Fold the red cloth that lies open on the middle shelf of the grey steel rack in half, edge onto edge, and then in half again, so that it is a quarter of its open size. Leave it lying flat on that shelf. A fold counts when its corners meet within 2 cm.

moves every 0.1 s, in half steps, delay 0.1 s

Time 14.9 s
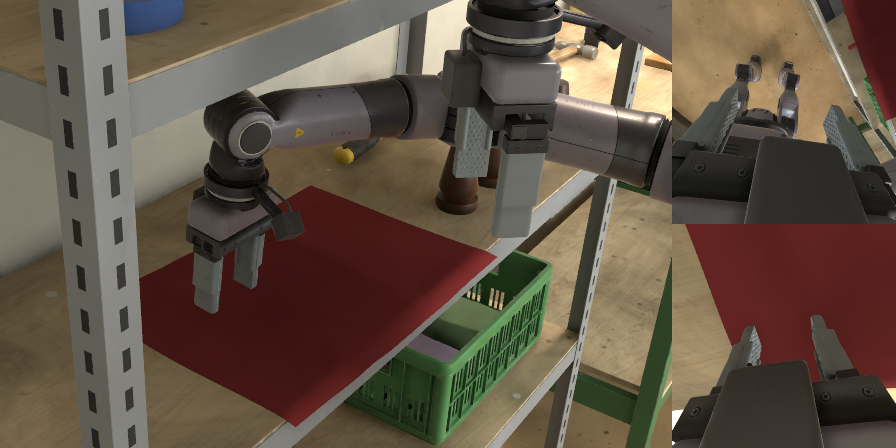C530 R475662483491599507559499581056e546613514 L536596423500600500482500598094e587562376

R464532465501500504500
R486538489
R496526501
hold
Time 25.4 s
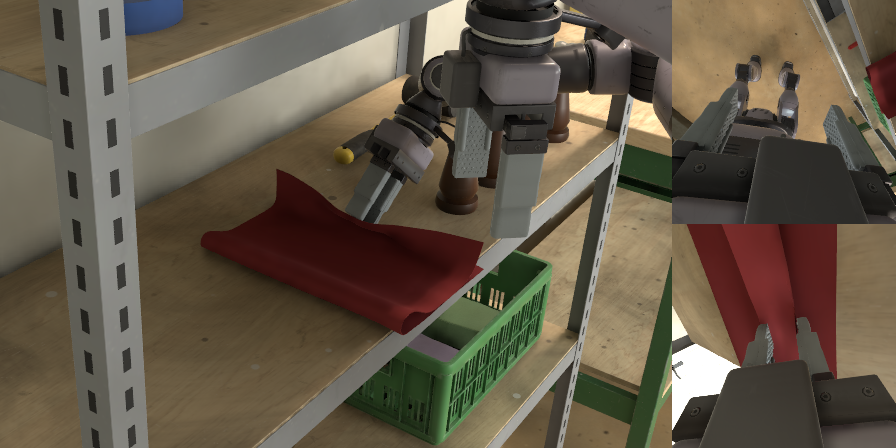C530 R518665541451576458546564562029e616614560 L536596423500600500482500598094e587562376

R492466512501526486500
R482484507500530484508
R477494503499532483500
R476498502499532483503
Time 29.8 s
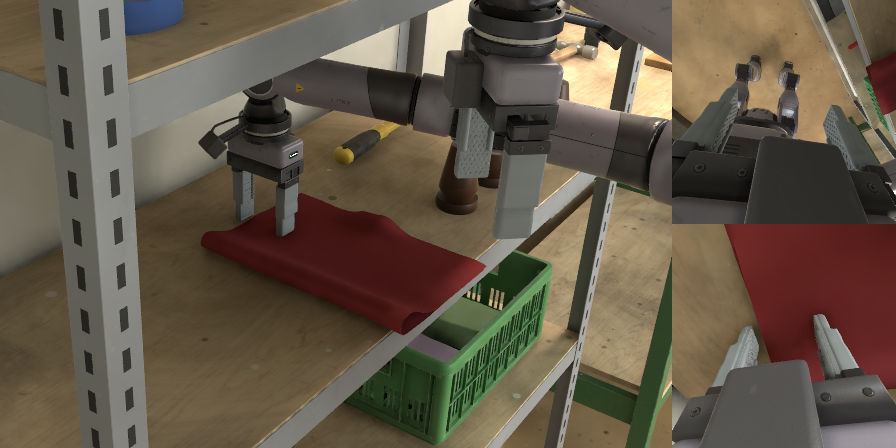C530 R485673547501600499580498440062e554621529 L536596422500600501482499598094e587562376

hold
hold
hold
R498516504500500500500
R500514503499500498500
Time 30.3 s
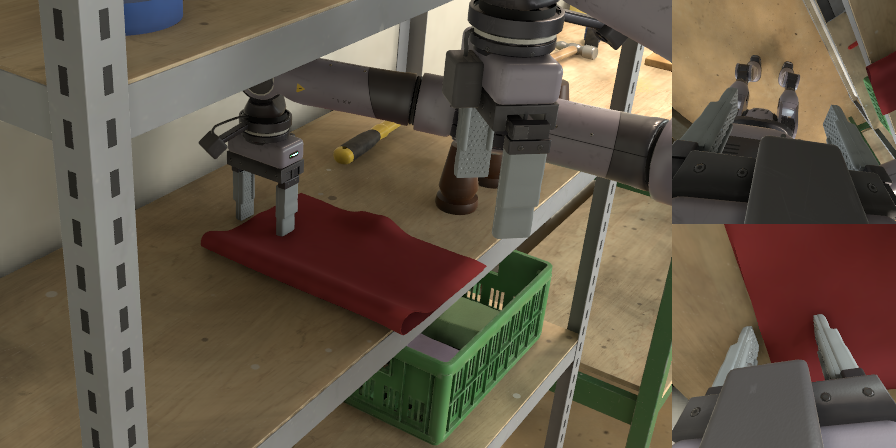C530 R485673547501600498580498440062e554622530 L536596422500600501482499598094e587562376

hold
hold
hold
R500514503502500499496
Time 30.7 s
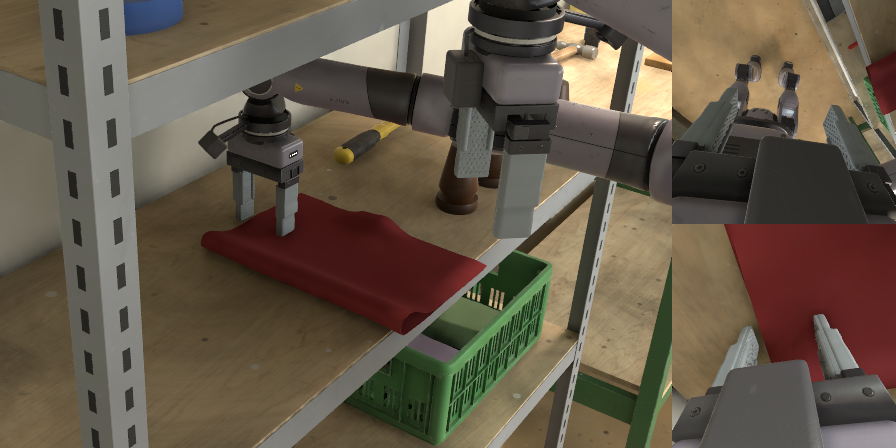C530 R485673547501600498580498440062e554621529 L536596422500600501482499598094e587562376

R501514502
R504514499500500500490
R506514498
R507514496500500500482
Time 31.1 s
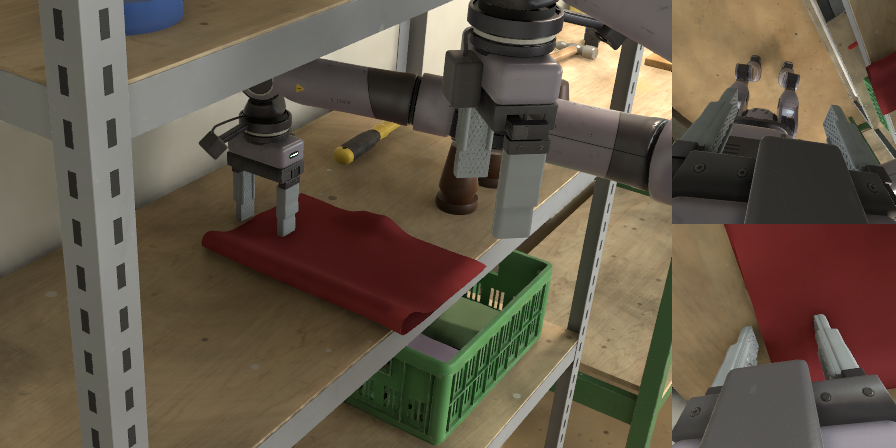C530 R486673547502600498580497440054e554621529 L536596422500600501482499598094e587562376

R506514498
R506514498502500499490
R507516496502500499490
R506516498501500502490
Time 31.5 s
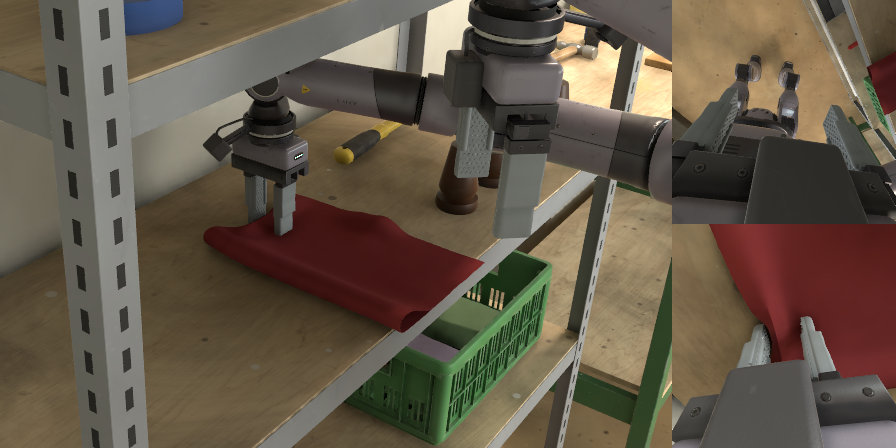C530 R487673546502600498580497440035e556622532 L536596422500600501482499598094e587562376

R507514496
R506516498500500500492
R507516496
R506516498
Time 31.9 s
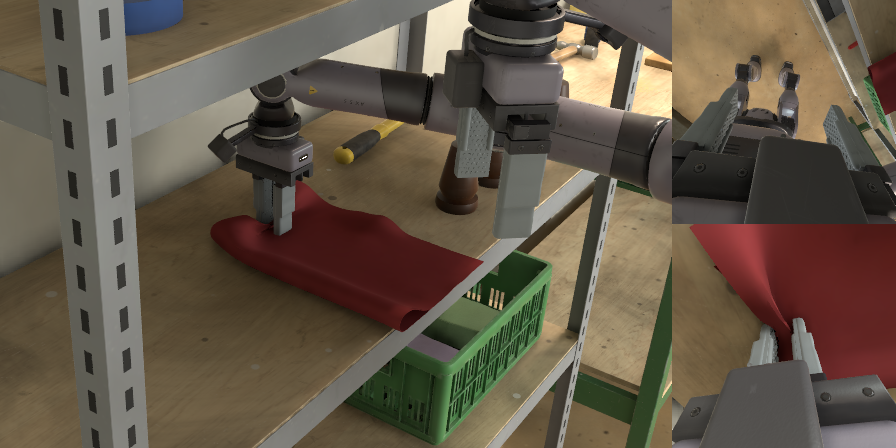C530 R489673545501600498580498440020e559623535 L536596422500600501482499598094e587562376

hold
hold
R503516500
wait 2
R504508499500500497497
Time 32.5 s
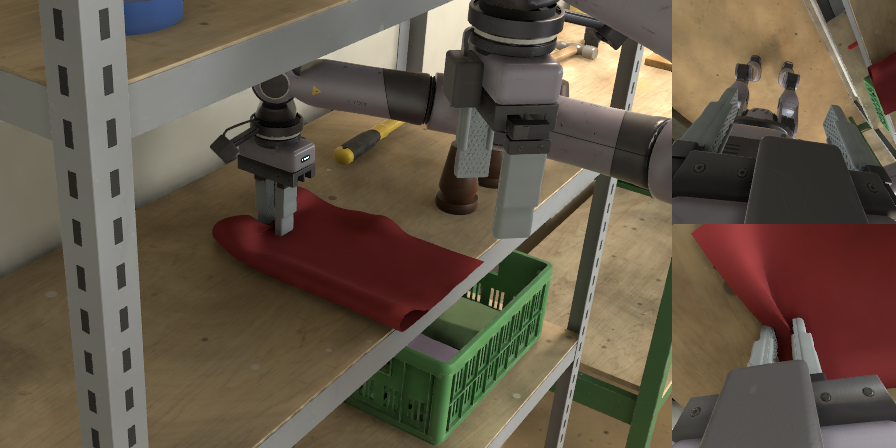C530 R489673544501600498580498440020e560623536 L536596422500600501482499598094e587562376

R506500498500500497490
R506498498
R506498498500500500492
R506500498500500500495
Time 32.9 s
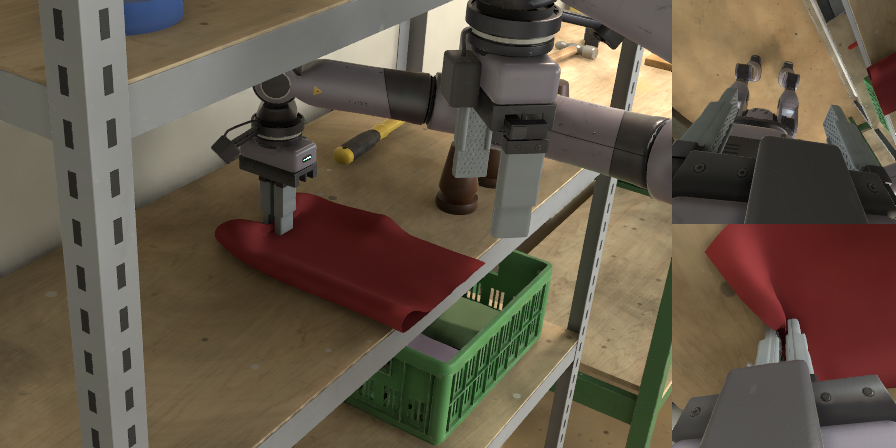C530 R490673544502600498580497441007e560623537 L536596423500600500482500598094e587562376

R505500496
hold
hold
hold
R498500501501500502490
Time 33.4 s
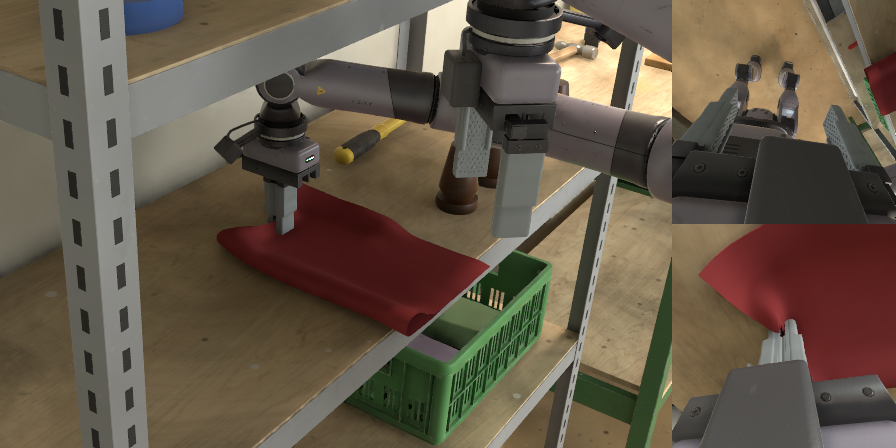C530 R491673543502600498580497440004e561623538 L536596423500600500482500598094e587562376

R495492504505500506500
R492480506507500512500
R486470511510502515500
R480466514512502518500
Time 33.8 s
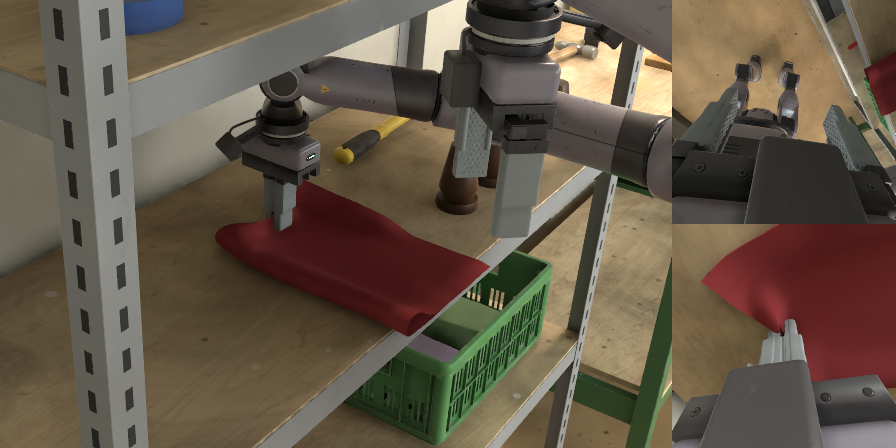C530 R490670544497600502580503441004e563623539 L536596422500600500482500598094e587562376

R483466511512500518500
R489472509510500515500
R494484505508500509500
hold
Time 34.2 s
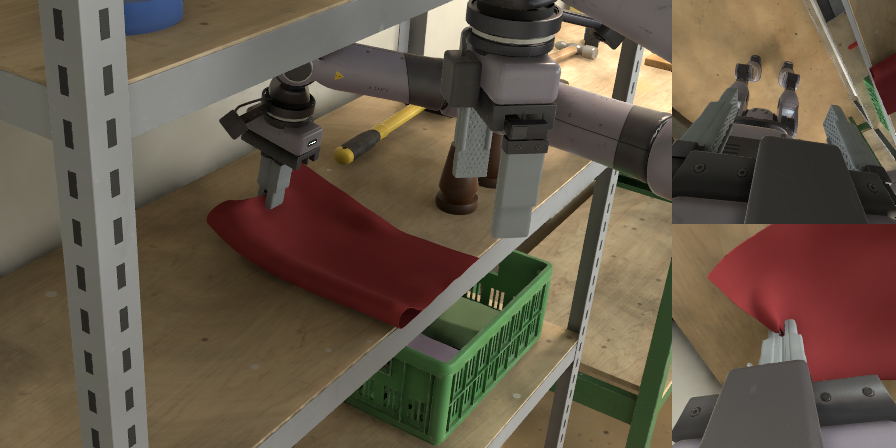C530 R487663547485598510579518441004e566621542 L536596422500600500482500598094e587562376

hold
R500500500
hold
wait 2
R485496510501498502500
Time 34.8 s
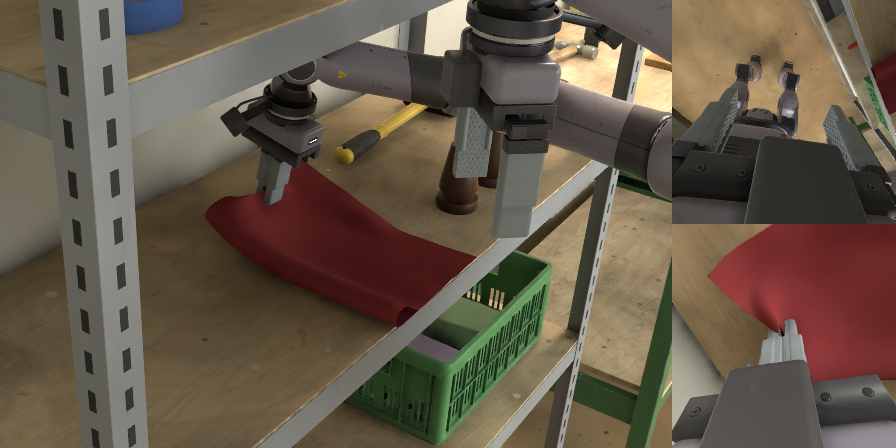C530 R486663547483598512578520441004e566621543 L536596422500600500482500598094e587562376

R470492520504494505500
R465492521505494506500
R473492517505496509500
R497488503505498509500
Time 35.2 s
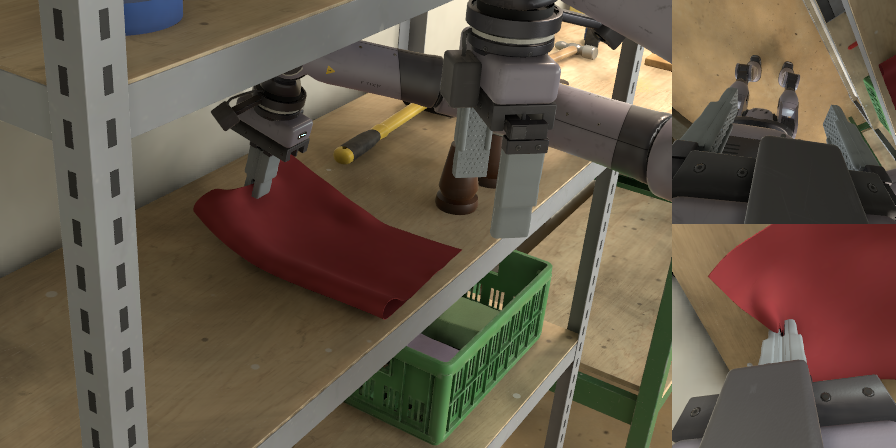C530 R481661550481597513580523444004e563620539 L536596422500600500482500598094e587562376

R523484487505498506500
R544482475506498508500
R559482465507498512500
R566484461510498515500
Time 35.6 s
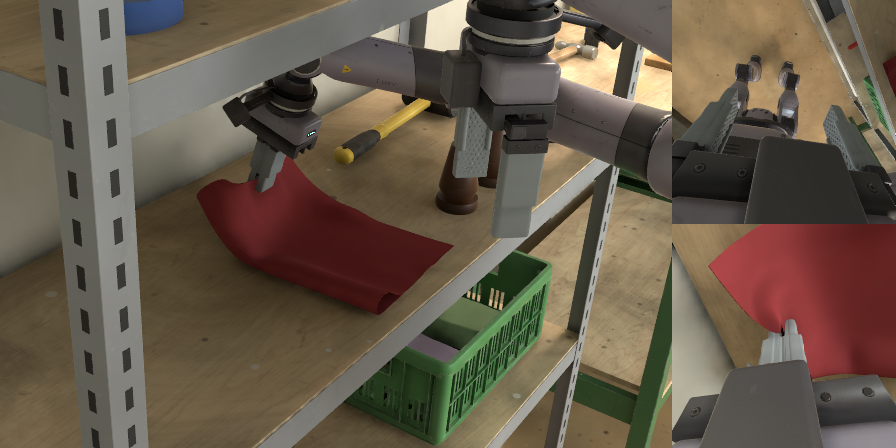C530 R485658548474595517579531447004e569620545 L536596422500600500482500598094e587562376

R567486458511498517500
R568494457510498515500
R567504458509500514500
R567514458506500511500
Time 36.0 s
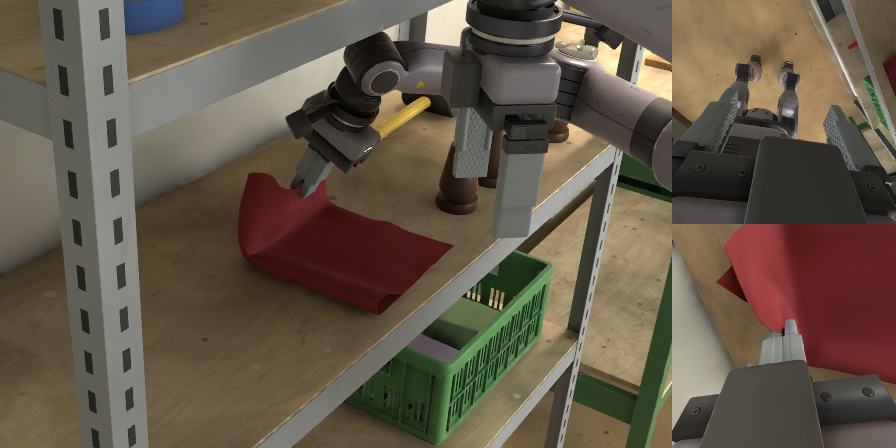C530 R497655540463590524575544451004e585619554 L536596422500600500482500598094e587562376

R567520458504500507500
R567528458504500505500
R565532460503500503500
R564534461501500502500
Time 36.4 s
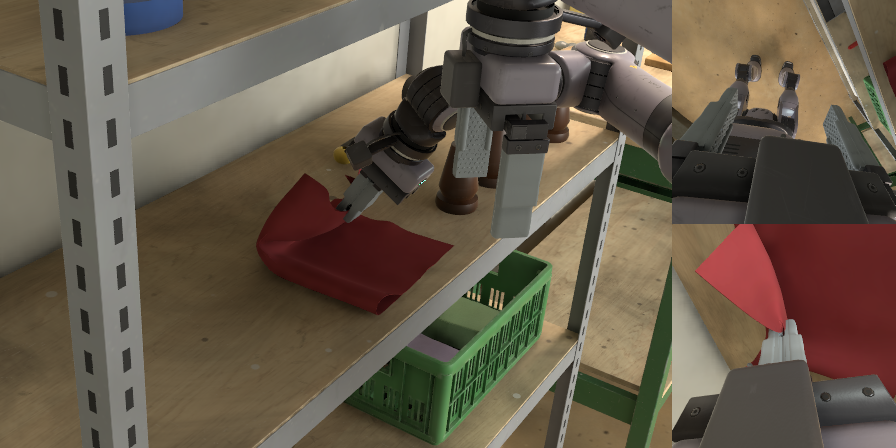C530 R514659529455585528571553454004e595617558 L536596422500600500482500598094e587562376

R561534461501500502500
R552528468501500502500
R538522477501500502500
R520512486
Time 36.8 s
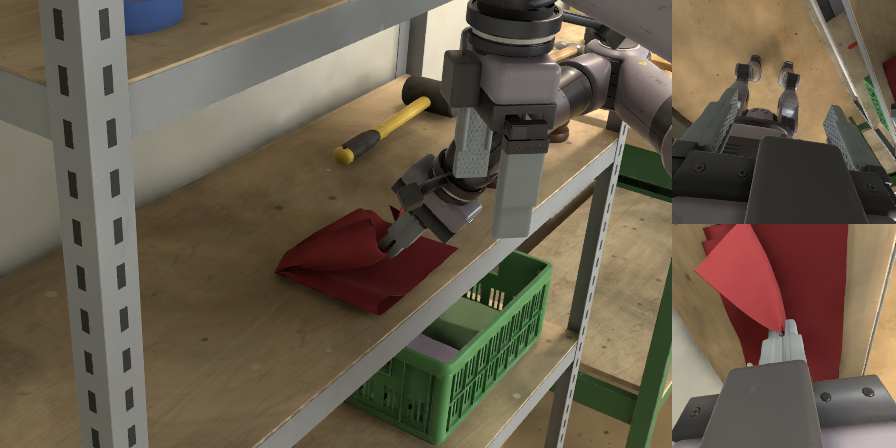C530 R527666520454584529571555455004e600616559 L536596422500600500482500598094e587562376

hold
hold
hold
hold
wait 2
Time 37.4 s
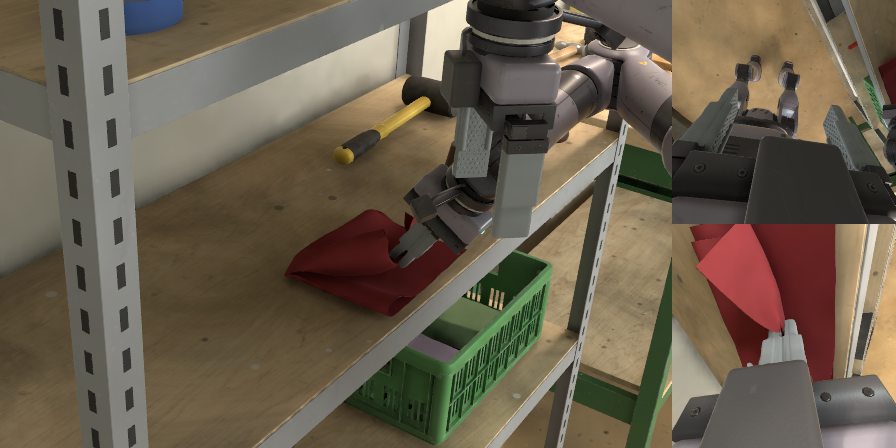C530 R530668519454584529570555455004e601616559 L536596423500600500482500598094e587562376

R511500501
R521500501500500500525
R516500500
hold
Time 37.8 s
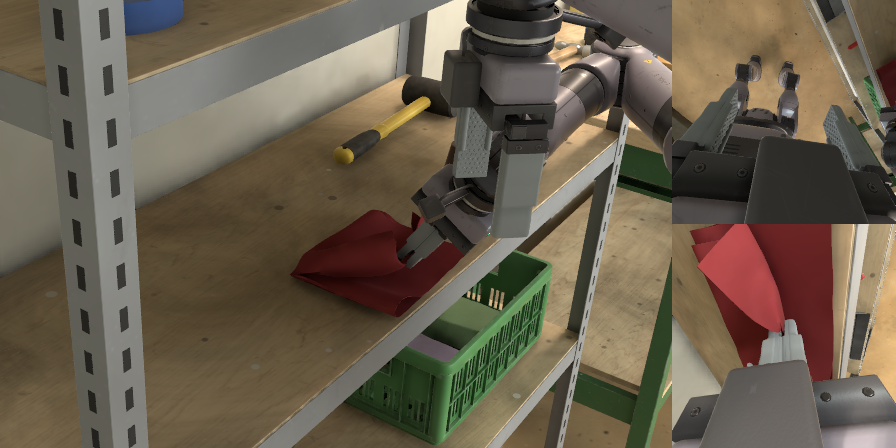C530 R533667519453584529570555455004e602615559 L536596422500600500482500598094e587562376

hold
hold
hold
R502498499
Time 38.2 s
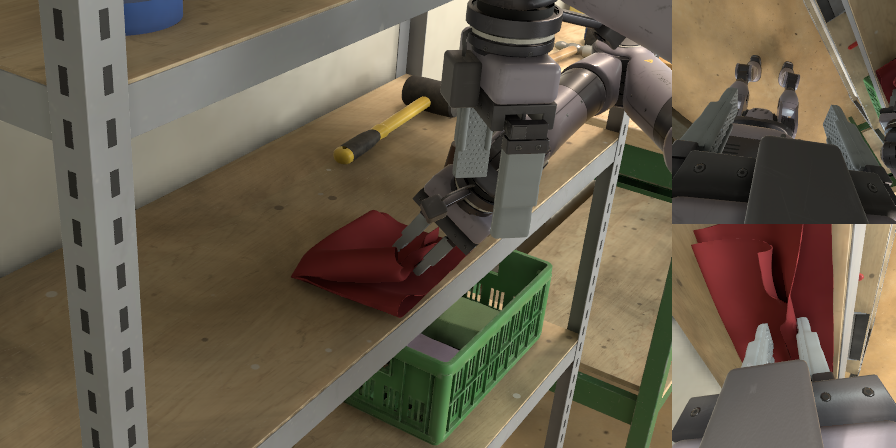C530 R533668519454584529570555455029e603615559 L536596422500600500482500598094e587562376

R507482496496500495500
R511464494494500489506
R514450491490500485500
R514444491488500479521
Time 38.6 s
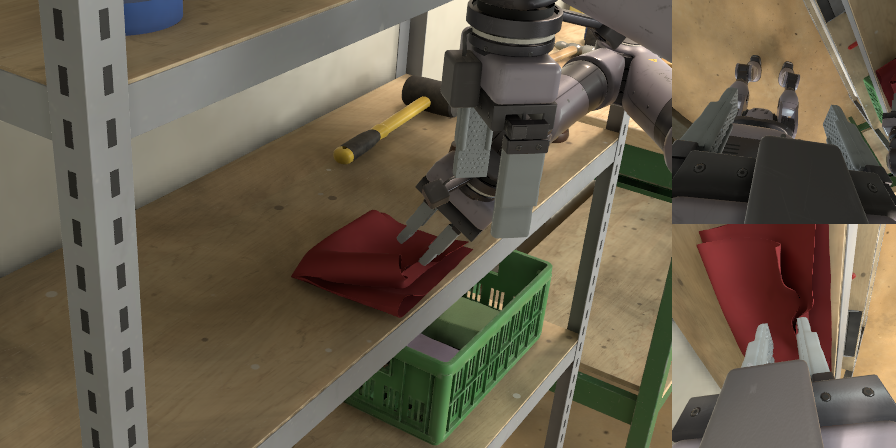C530 R534662518458587526573549453029e603615559 L536596422500600500482500598094e587562376

R506456495484500474500
R497472497483500473528
R491484502484500474500
R490490503484500474518
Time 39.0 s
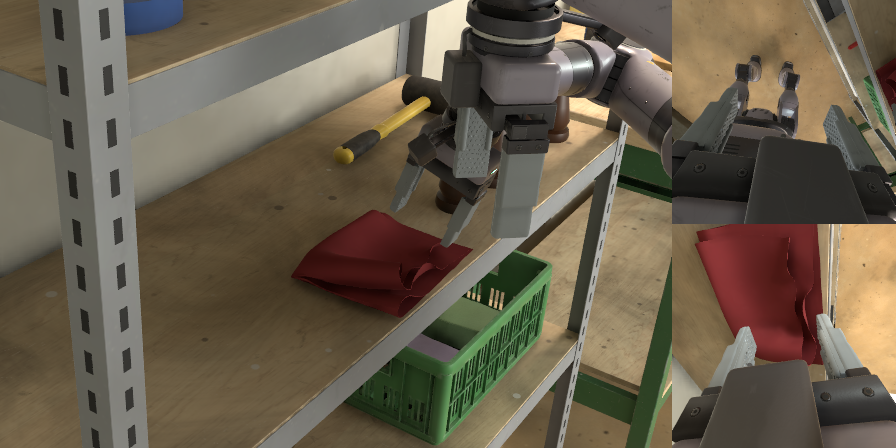C530 R535653517475596515580529448067e600615559 L536596423500600500482500598094e587562376

R487492503483500473500
R485492504484502474509
R488494504488502479500
R493496504491500486500
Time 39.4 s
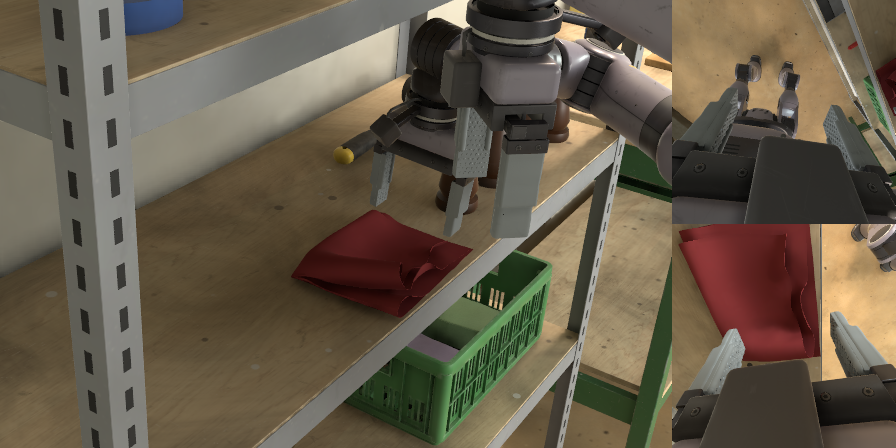C530 R532652518495600502583506445094e592617557 L536596423500600500482500598094e587562376

R496498501496500493500
hold
R500500500500500500500
hold
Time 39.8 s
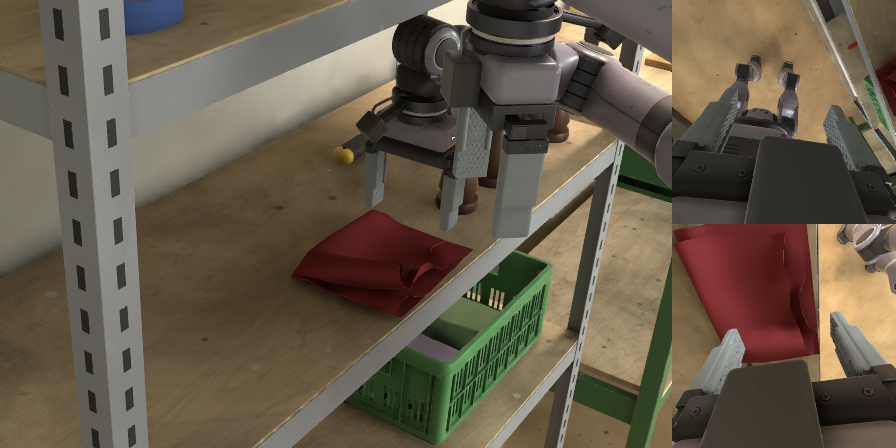C530 R532651518500600500584500445094e589618556 L536596422500600500482500598094e587562376

R503502503500500500485
R510510512
R522520524500500500460
R535532536501500502460
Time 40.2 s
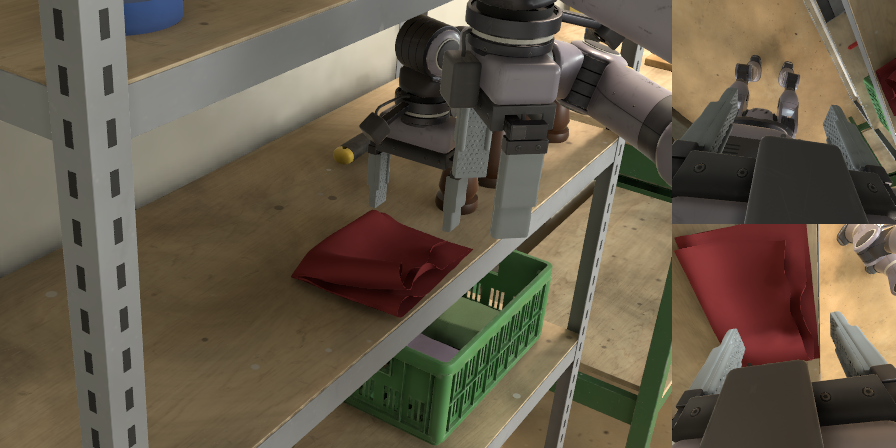C530 R533653520500600499584500445094e591617556 L536596422500600501482500598094e587562376

R541542544501500502460
R536554538500500500480
R524564527
R511558514e521498504
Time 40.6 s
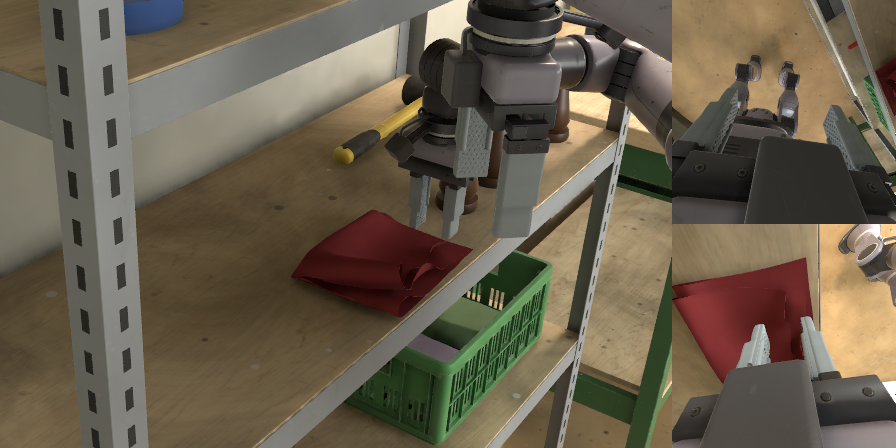C530 R541663528500600500584500445036e605614559 L536596422500600500482500598094e587562376

R504544505e503506500
R500522500
hold
hold
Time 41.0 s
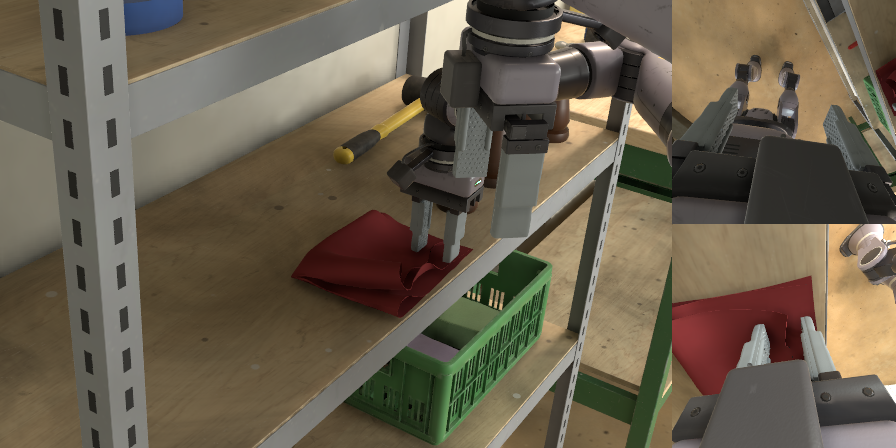C530 R542671529500600500584500445036e608614560 L536596423500600500482500598094e587562376

R500500500500500500464
hold
hold
hold
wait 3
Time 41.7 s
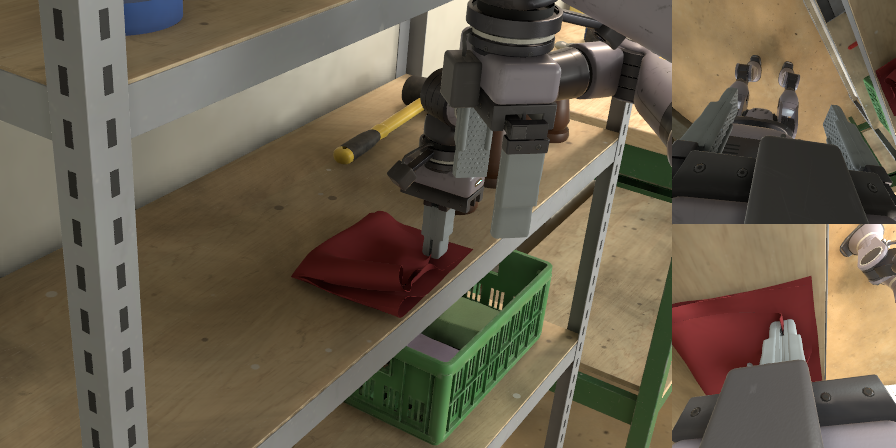C530 R542671529500600500584500445002e608614560 L536596422500600500482500598094e587562376

hold
hold
hold
R508498501
R518496503
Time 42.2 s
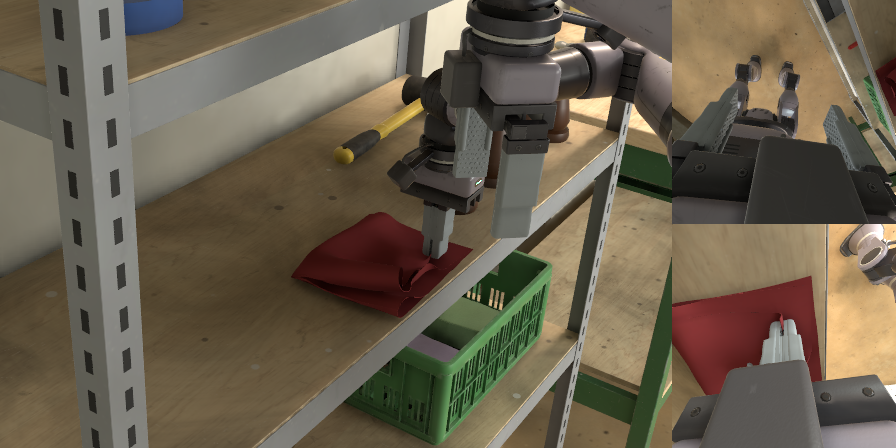C530 R542671529500600500584500445002e608614560 L536596422500600500482500598094e587562376

R525498505
R528500506
R525502505
R519502505
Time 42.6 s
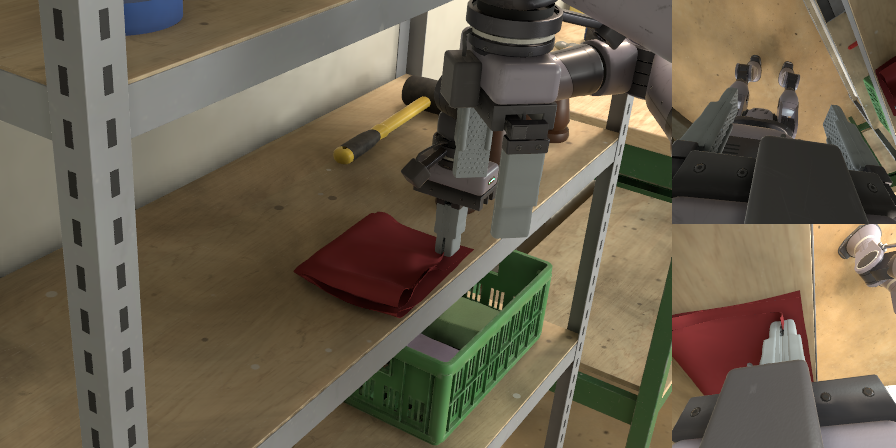C530 R547671530500600500584501445002e613612560 L536596422500600500482500598094e587562376

R510502502
hold
hold
R506500498
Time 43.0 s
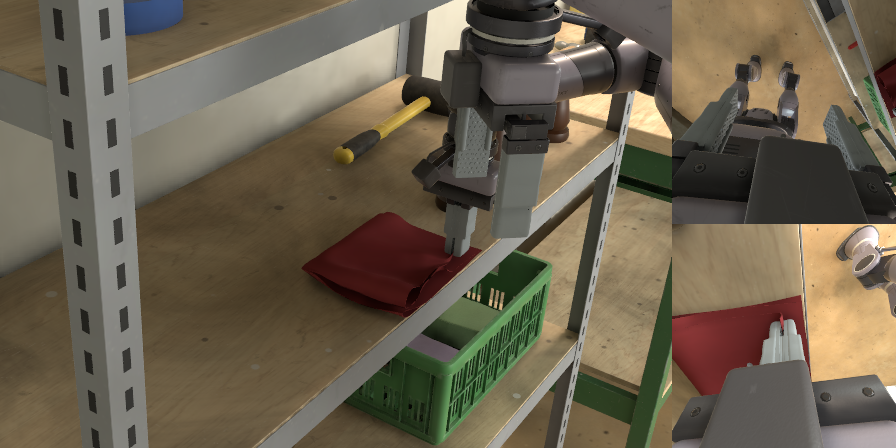C530 R550671531500600500584500445002e616611560 L536596423500600500482500598094e587562376

R511500494
R511500494
R509502495
hold
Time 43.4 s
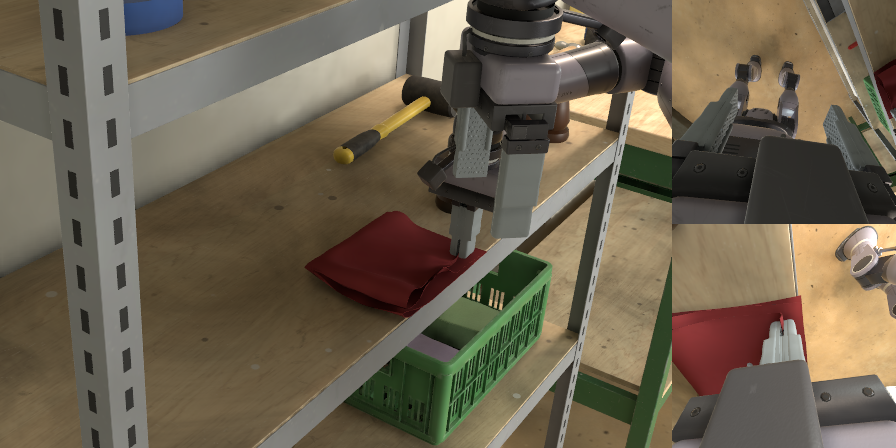C530 R552671530500600500584500445002e617611560 L536596422500600500482500598094e587562376

hold
hold
R505500496500500500517
R511500494
R509498495
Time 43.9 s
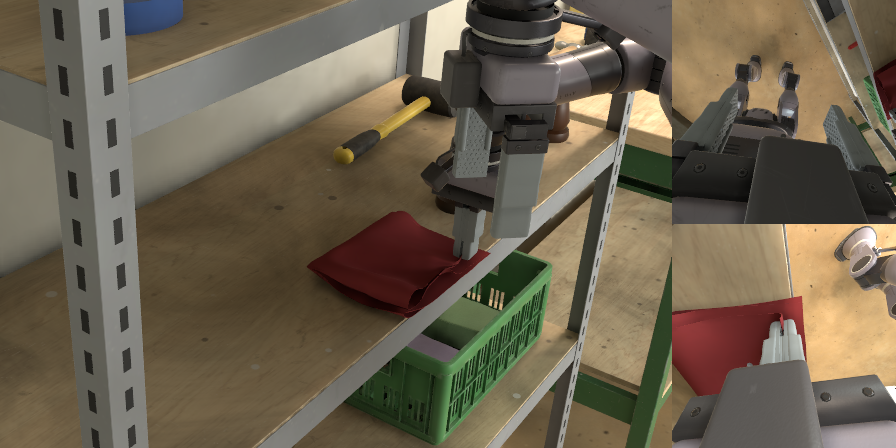C530 R553671529500600500584500445002e618611560 L536596423500600500482500598094e587562376

R503492497
R500474500
R496456501500500500506
R478442505
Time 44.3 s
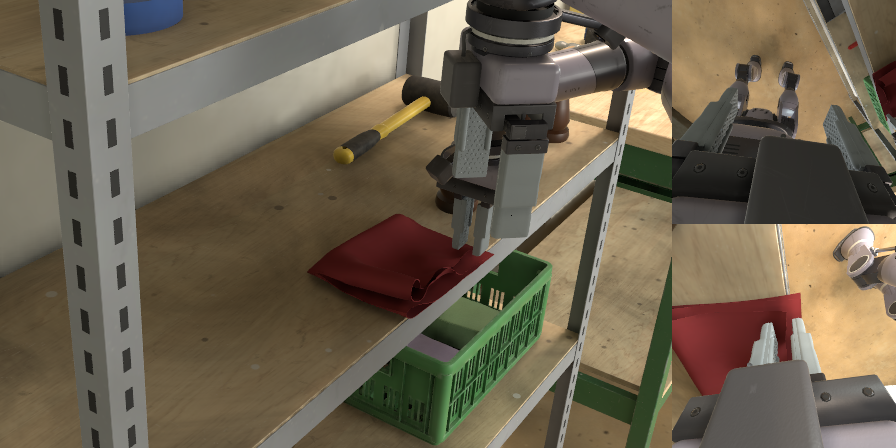C530 R553667529500600500584500445025e619610560 L536596423500600500482500598094e587562376

R457438507500500500512
R432456512
R416480517500500500505
R426492514
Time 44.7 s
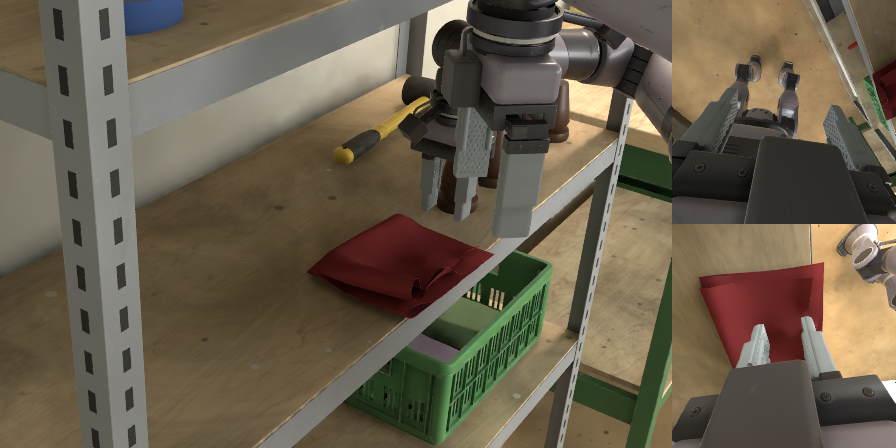C530 R542656531499600500584500445042e609613560 L536596422500600500482500598094e587562376

R446496510
R473498504
hold
hold
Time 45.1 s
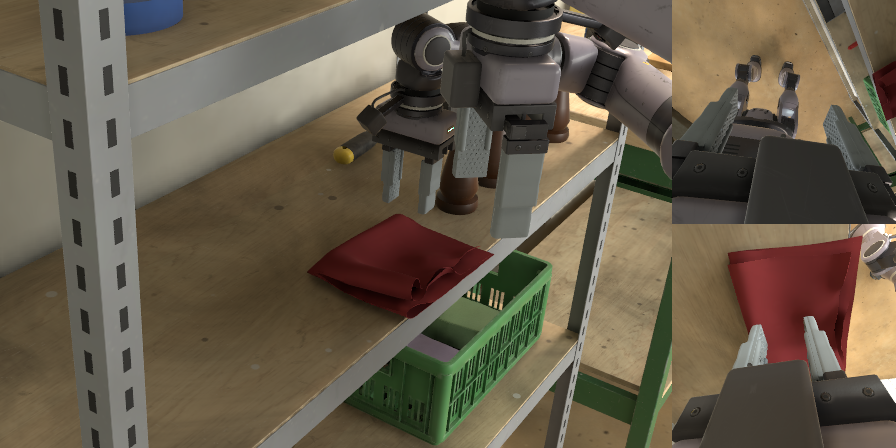C530 R532655533500600500584500445042e598616558 L536596422500600500482500598094e587562376

R500500500500500500500
hold
R496502501500500500460
R470506498500502500460
R442512496500506500460
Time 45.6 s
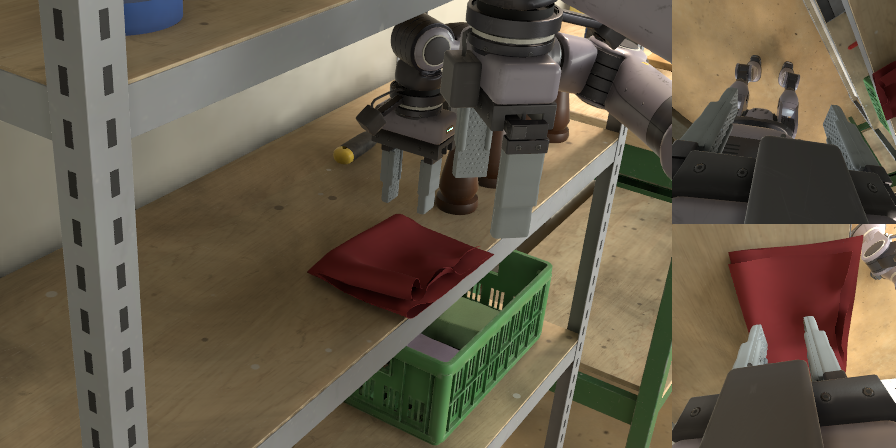C530 R532655533500600500584500445042e598616558 L536596422500600500482500598094e587562376

R435524496500506497500
R446536497500504500500
R470538498501502502475
R489536499
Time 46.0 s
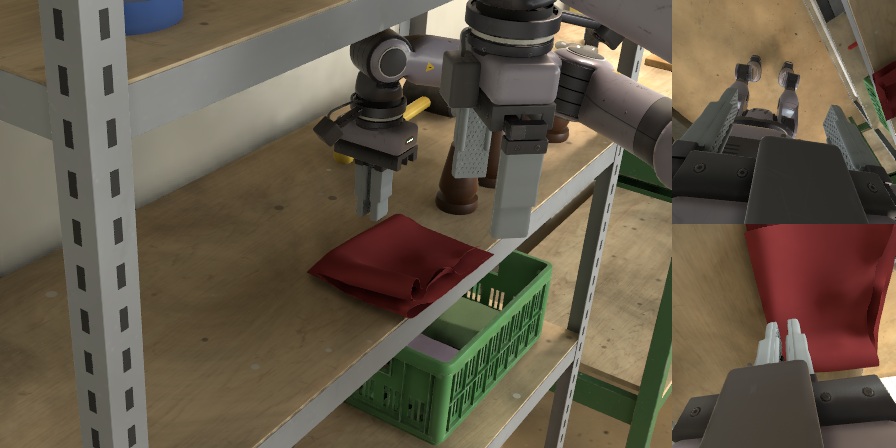C530 R521659532501600500582499442010e586620555 L536596423500600500482500598094e587562376

R500532497
R507528496
R507520496
R505512496
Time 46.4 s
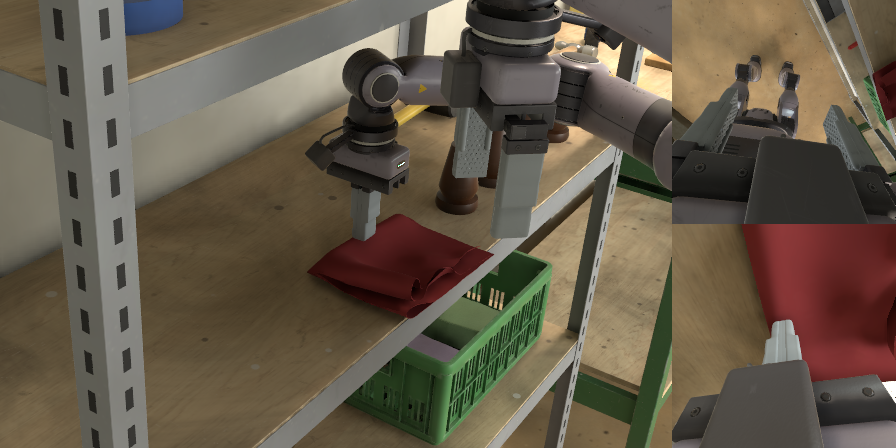C530 R519668532501600500581500442000e586621555 L536596422500600500482500598094e587562376

R503508497
R502506499
R500504500
R500504500
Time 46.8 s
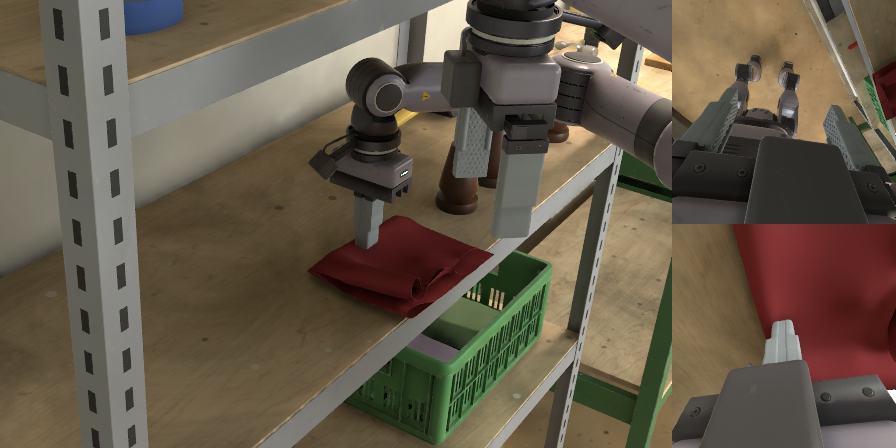C530 R520670531500600500581500442000e587621555 L536596422500600500482500598094e587562376

hold
hold
hold
R498506501
R498510501
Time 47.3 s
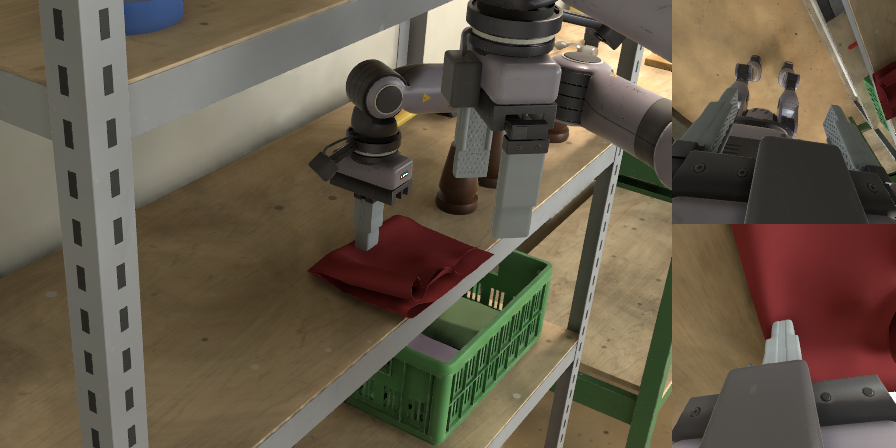C530 R520670531500600500581500442000e587621555 L536596422500600500482500598094e587562376

R500506500
hold
R497500503
R492500506
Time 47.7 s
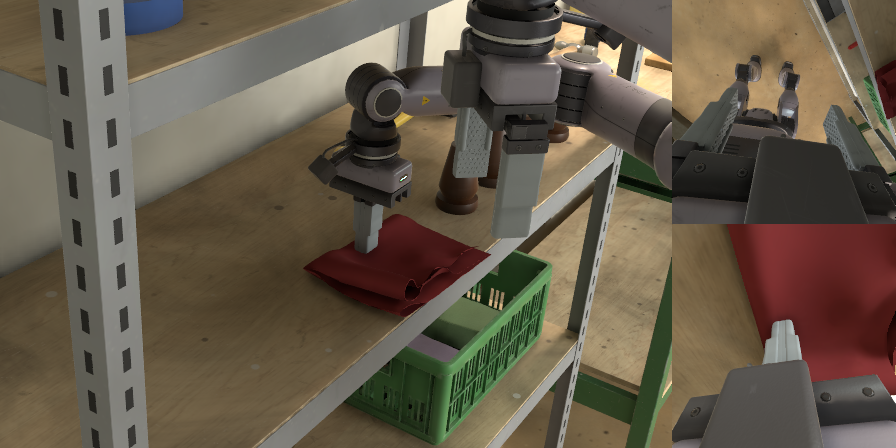C530 R520671531500600500581500442000e587621555 L536596422500600500482500598094e587562376

R485502510
R482502512
R482502512
R482502512
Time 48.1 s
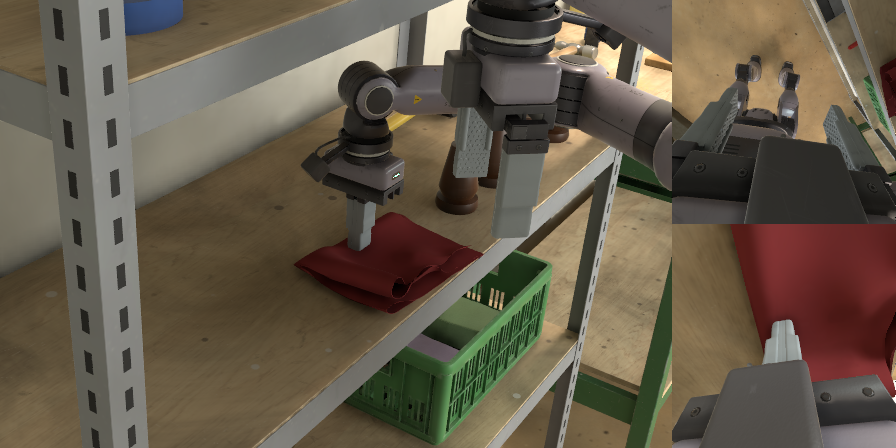C530 R517672533501600500581500442000e585622554 L536596422500600500482500598094e587562376

R485502510
R488502507
R494502505
R497502503
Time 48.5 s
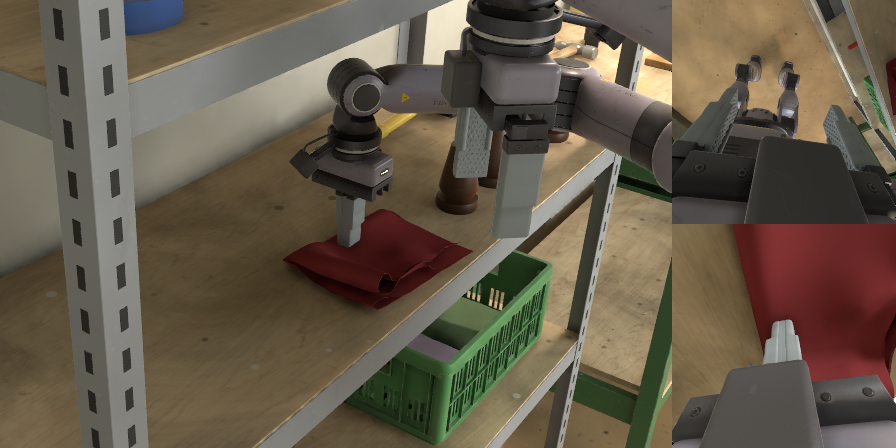C530 R514672535501600500581500442000e583623553 L536596422500600500482500598094e587562376

hold
hold
R501468492500502500530
R504436479500504500540
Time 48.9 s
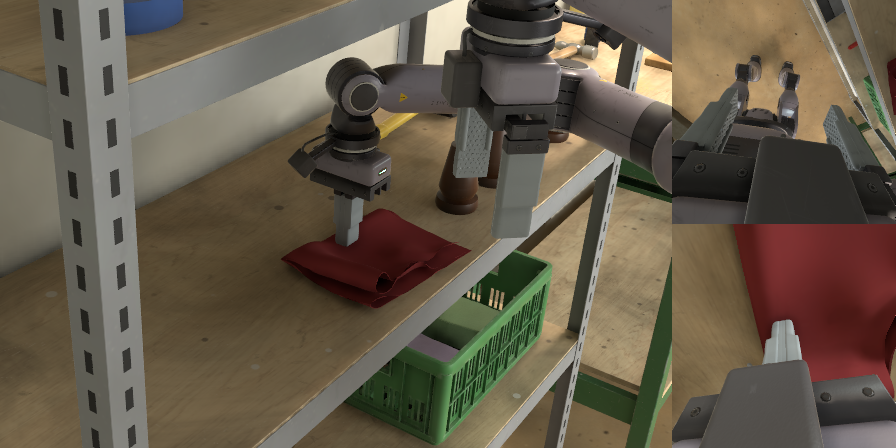C530 R513672535500600500581500442000e583623553 L536596422500600500482500598094e587562376

R507440455498508501540
R510464433498514501540
R510482420500514500540
R508498418500510500523
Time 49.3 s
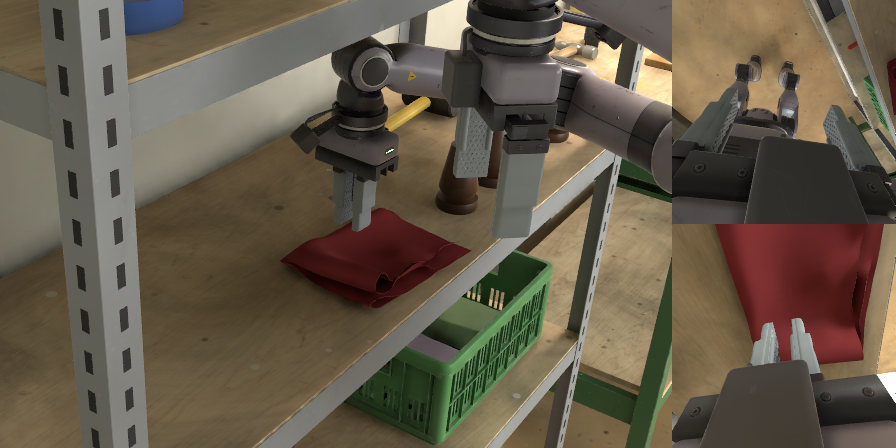C530 R514660526500600500577500437033e580622552 L536596422500600500482500598094e587562376

R504528435499506498500
R500556456
R499560477
R498544491
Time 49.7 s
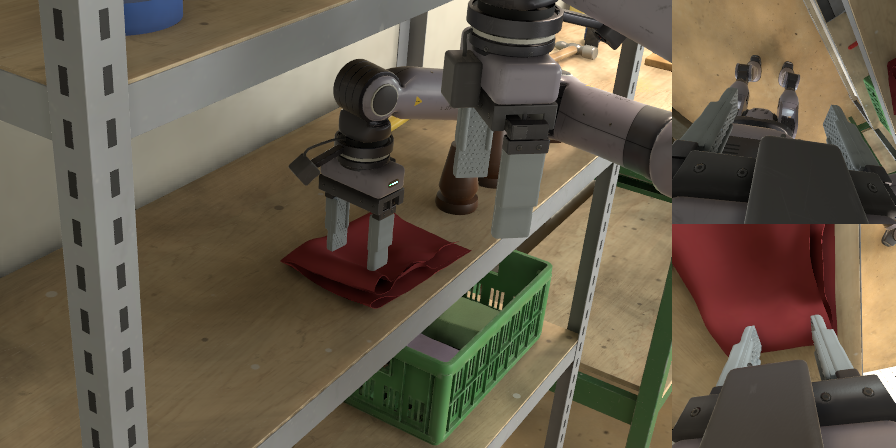C530 R515666512500600500574499433056e576624549 L536596422500600500482500598094e587562376

R499524498
R500508500
hold
R500504500500500500500
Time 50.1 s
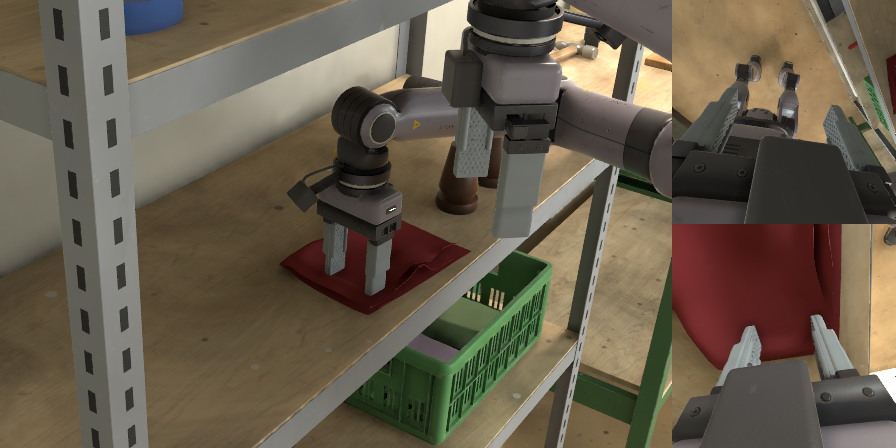C530 R515672510500600499574500433056e576626549 L536596422500600500482500598094e587562376

hold
hold
R502460509500500497497
R505424522500500497490
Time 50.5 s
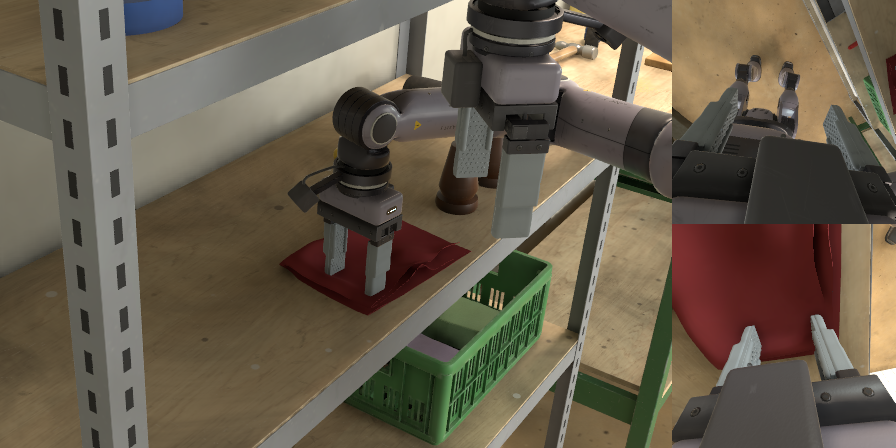C530 R515671511500600500574500433056e576626549 L536596422500600500482500598094e587562376

R509438552500498500490
R517474581500498500467
R519496596
R520502597500500500479
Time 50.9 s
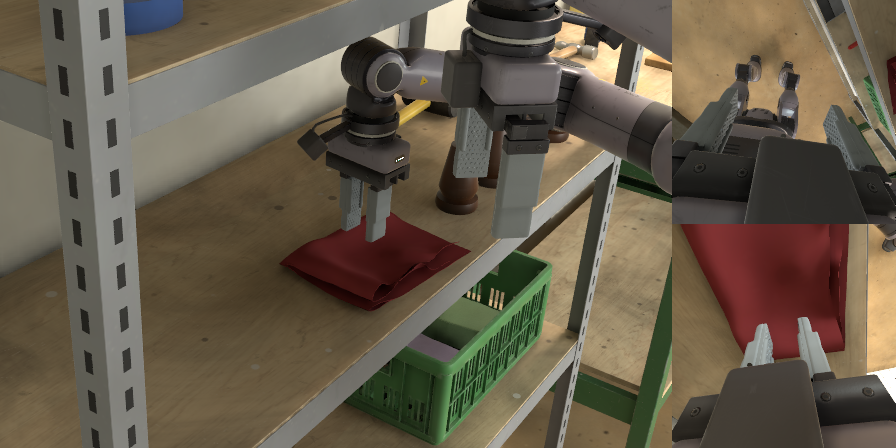C530 R518660524500600500574500433023e580622552 L536596423500600500482500598094e587562376

R520502597
R520504594500500500492
R521524583
R523544566
